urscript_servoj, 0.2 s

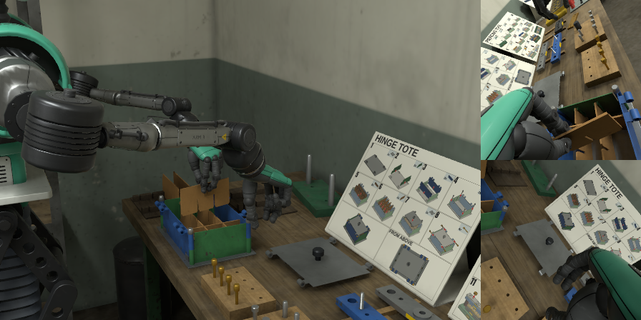R joints 46 87 -60 115 79 -41 4, 436 -329 202, 0 0 -100, 90 43 0, 31, tips 15 24 124, 24 70 125, 6 70 125, -10 40 66, -22 39 60. L joints 54 40 -71 101 73 -50 -16, 444 8 154, 3 -8 -100, -36 93 -8, 0, tips 14 -38 124, 23 -49 125, 6 -52 125, -10 -42 56, -22 -42 51. Torso joints 419. Base. Camera -39 -1276 664, 39 87 -31, 91 -41 0
servoj([0.8114, 1.5146, -1.0553, 2.0011, 1.3832, -0.7209, 0.0722]) # right
rq_move(173) # right
set_thumb([0.015, 0.024, 0.124]) # right
set_index([0.024, 0.070, 0.125]) # right
set_middle([0.006, 0.070, 0.125]) # right
set_ring([-0.010, 0.040, 0.066]) # right
set_little([-0.022, 0.039, 0.060]) # right
servoj([0.9429, 0.6924, -1.2321, 1.7644, 1.2775, -0.8644, -0.2864]) # left
rq_move(255) # left
set_thumb([0.014, -0.038, 0.124]) # left
set_index([0.023, -0.049, 0.125]) # left
set_middle([0.006, -0.052, 0.125]) # left
set_ring([-0.010, -0.042, 0.056]) # left
set_little([-0.022, -0.042, 0.051]) # left
set_torso([0.419])
set_base([0.000, 0.000, 0.0000])

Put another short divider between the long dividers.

rq_move(172) # right
servoj([0.9367, 0.6793, -1.2363, 1.7470, 1.2796, -0.8553, -0.3075]) # left
set_thumb([0.017, -0.055, 0.118]) # left
set_index([0.022, -0.044, 0.122]) # left
set_middle([0.006, -0.045, 0.121]) # left
set_ring([-0.011, -0.042, 0.056]) # left
set_little([-0.021, -0.041, 0.051]) # left
